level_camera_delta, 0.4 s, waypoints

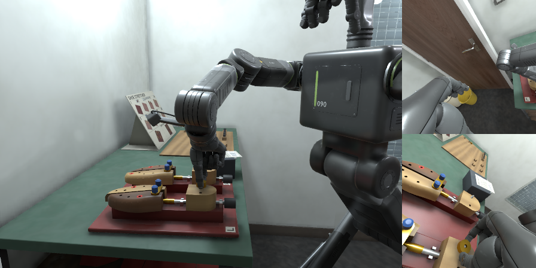R 4 259 622, 0 100 0, 25 0 97, 10, tips 14 29 124, 15 63 125, 6 45 63, -10 43 56, -22 41 51. L 217 -84 463, 0 100 0, 88 0 48, 96, tips 15 12 123, 21 -106 124, 4 -106 125, -13 -107 122, -28 -104 102. Base. Camera 361, 0 22 98, 100 0 0

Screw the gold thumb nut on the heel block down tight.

R499500500500500500490t505516495i502485496m500500500r500500500l500500500 L500500500 B500500500
